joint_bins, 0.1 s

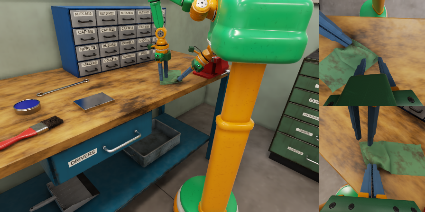R joints 39 -7 -99 91 -161 54 25, 205 220 907, 14 65 -74, 99 -14 6, 2. L joints -37 128 -37 131 24 -8 -30, 186 311 919, 4 -11 -99, -80 59 -10, 33. Torso joints 900. Camera -830 361 1293, 88 -3 -48, -1 -100 4

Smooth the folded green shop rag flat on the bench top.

128 128 128 128 128 128 128 0 118 131 135 126 125 126 124 107 128
